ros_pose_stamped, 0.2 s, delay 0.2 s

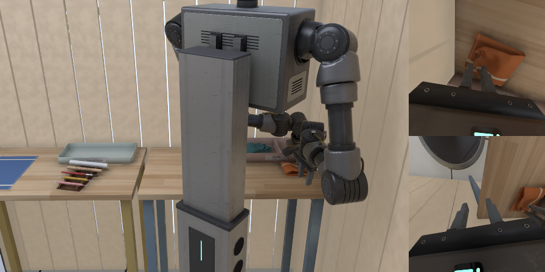R 264 -153 888, 15 9 -98, 52 84 16, 40. L 468 -54 841, 31 -2 -95, -59 78 -21, 18. Base. Camera -948 -601 1600, 73 55 -40, 60 -80 0
right_pose: {position: {x: 0.2644, y: -0.1528, z: 0.8876}, orientation: {x: 0.276, y: 0.957, z: 0.063, w: 0.063}}
right_gripper: {position: 0.0396}
left_pose: {position: {x: 0.4678, y: -0.0539, z: 0.8411}, orientation: {x: -0.329, y: 0.932, z: -0.063, w: 0.142}}
left_gripper: {position: 0.0178}
base: {forward: 0.0000, left: 0.0000, turn_left: 0.000}

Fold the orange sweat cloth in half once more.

right_pose: {position: {x: 0.2640, y: -0.1526, z: 0.8877}, orientation: {x: 0.276, y: 0.957, z: 0.063, w: 0.063}}
left_pose: {position: {x: 0.4774, y: -0.0652, z: 0.8517}, orientation: {x: -0.328, y: 0.932, z: -0.063, w: 0.141}}
base: {forward: 0.0001, left: 0.0000, turn_left: 0.000}
